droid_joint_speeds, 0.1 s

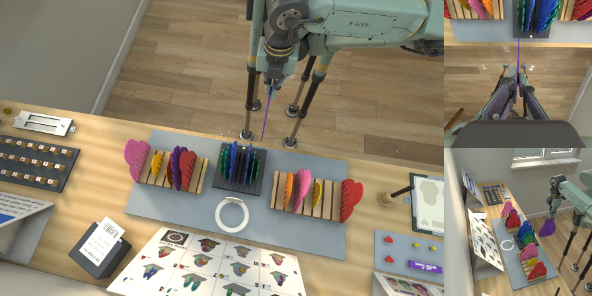R joints -70 118 45 128 39 102 103, 460 -49 1076, 0 1 -100, 2 -100 -1, 2. Torso joints 611. Camera 870 -55 1650, -36 -14 -92, -22 97 -6

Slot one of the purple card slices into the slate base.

[0.64, -0.05, 0.12, -0.09, 0.13, 0.04, -0.50, 1.00, 0.011]
